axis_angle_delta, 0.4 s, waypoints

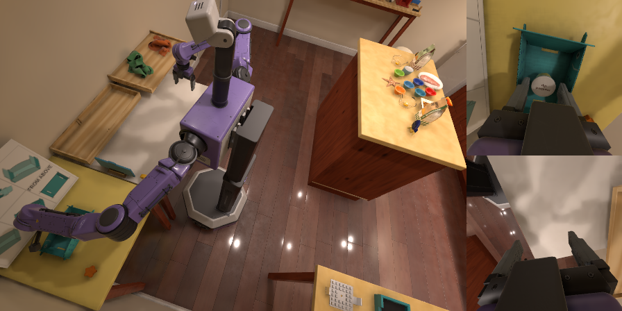R 383 -249 973, 0 0 -100, 100 5 0, 94. L 417 643 849, 0 0 -100, -98 -21 0, 58. Base. Camera -180 543 1865, 11 -49 -86, -89 -43 13

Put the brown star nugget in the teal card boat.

right position: 0.0 0.0 0.0
left position: -3.7 -4.6 4.6; rotation: 0.05 0.07 1.00 3.6; gripper: 6.2
base: 0.0 0.0 0.0
